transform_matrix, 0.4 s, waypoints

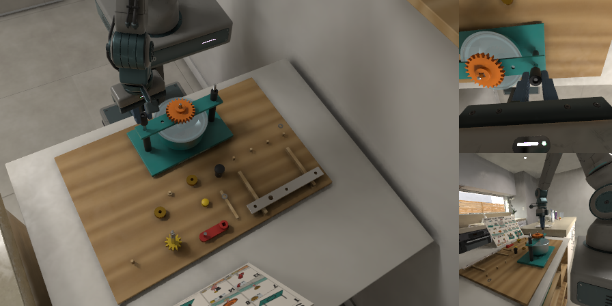R 407 -186 190, 0 0 -100, 6 -100 0, 19. Base. Camera 927 -333 954, -38 33 -87, 50 86 11
matrix: 0.998 0.055 0.000 0.407 0.055 -0.998 0.000 -0.186 0.000 0.000 -1.000 0.190; gripper: 0.019
base: 0.000 0.000 0.000

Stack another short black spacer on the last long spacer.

matrix: 0.998 0.055 0.000 0.407 0.055 -0.998 0.000 -0.186 0.000 0.000 -1.000 0.179; gripper: 0.000
